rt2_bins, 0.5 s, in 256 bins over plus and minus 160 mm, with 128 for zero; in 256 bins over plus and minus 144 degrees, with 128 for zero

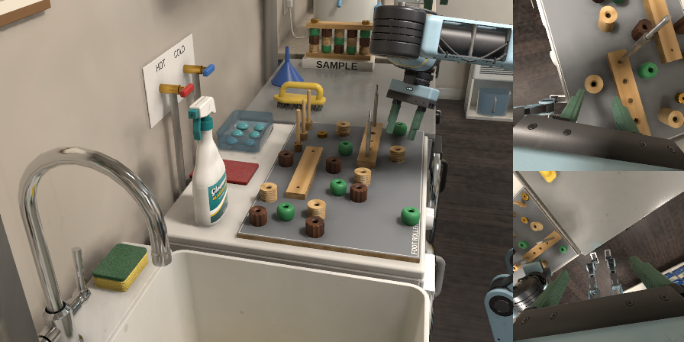R 428 -56 1173, 0 0 -100, 0 -100 0, 110. L 375 240 925, 6 40 -91, 99 -13 0, 50. Base. Camera -92 1441 1509, 53 -69 -48, -80 -59 -3

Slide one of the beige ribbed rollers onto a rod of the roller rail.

0 128 128 128 128 128 128 0 121 145 125 128 128 121 140 128 128 128
